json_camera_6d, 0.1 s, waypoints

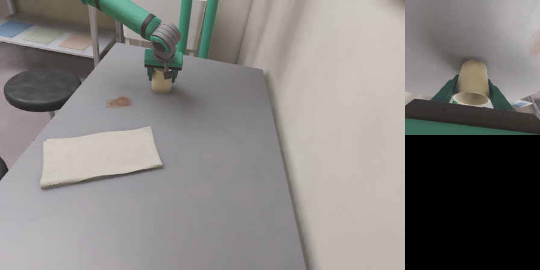R -160 -226 1067, -19 24 95, -98 -5 -18, 78. Camera 583, 16 -75 -64
{"arm": {"position": [-0.160, -0.226, 1.067], "rotation": [-0.006, 0.970, -0.243, -0.982, -0.051, -0.180], "gripper": 0.078}}

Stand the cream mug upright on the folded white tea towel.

{"arm": {"position": [-0.160, -0.226, 1.067], "rotation": [-0.009, 0.969, -0.245, -0.983, -0.054, -0.177], "gripper": 0.068}}
